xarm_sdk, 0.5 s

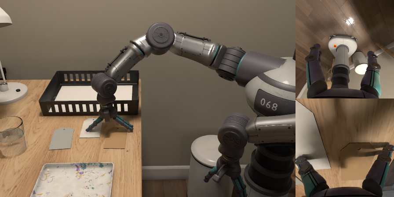R 336 -416 -3, -4 4 -100, -73 68 5, 83, tips 0 -72 79, 8 70 83, -8 70 83. L 326 -4 30, 0 0 -100, 0 -100 0, 83, tips 0 50 96, 8 -49 97, -8 -49 97. Camera 807 200 558, -63 -60 -49, -69 72 0
right.set_servo_cartesian([335.8, -415.9, -2.9, 176.9, 0.2, -133.0])
right.set_gripper_position(850)
right.move_thumb(0.0, -72.4, 79.3)
right.move_index(7.6, 69.6, 83.4)
right.move_middle(-7.6, 69.6, 83.4)
left.set_servo_cartesian([325.7, -4.2, 29.7, 180.0, 0.0, 0.0])
left.set_gripper_position(850)
left.move_thumb(0.0, 50.0, 96.0)
left.move_index(7.6, -49.3, 96.7)
left.move_middle(-7.6, -49.3, 96.7)

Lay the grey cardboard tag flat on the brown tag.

right.set_servo_cartesian([331.7, -418.2, 15.6, 176.0, 0.0, -133.4])
right.move_thumb(0.0, -72.5, 79.4)
right.move_index(7.6, 71.8, 80.1)
right.move_middle(-7.6, 71.8, 80.1)
left.set_servo_cartesian([325.8, -4.3, 29.6, 180.0, 0.0, 0.0])
